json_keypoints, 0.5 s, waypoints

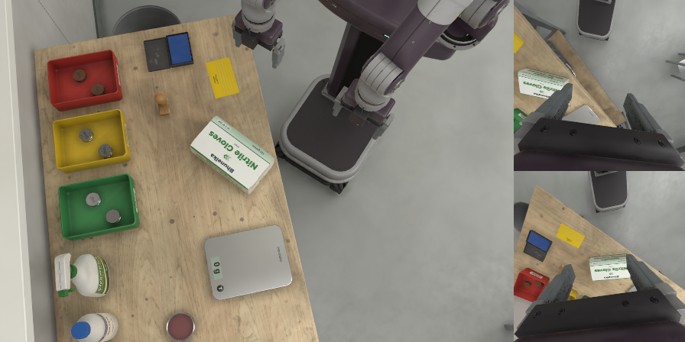R 374 -177 1226, 0 0 -100, 0 100 0, 94. L 399 110 1224, 0 0 -100, 0 100 0, 94. Camera 863 140 2199, -23 -15 -96, -55 84 0
{"right": {"points": [374.4, -176.6, 1346.4, 374.2, -233.6, 1226.4, 374.1, -119.6, 1226.4]}, "left": {"points": [399.3, 109.6, 1344.1, 399.2, 166.7, 1224.1, 399.2, 52.7, 1224.1]}}

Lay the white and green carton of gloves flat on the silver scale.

{"right": {"points": [417.6, -265.7, 1209.2, 474.2, -279.1, 1089.8, 458.2, -171.8, 1124.6]}, "left": {"points": [443.1, 61.6, 1208.1, 499.4, 68.8, 1087.9, 472.5, -36.2, 1123.1]}}
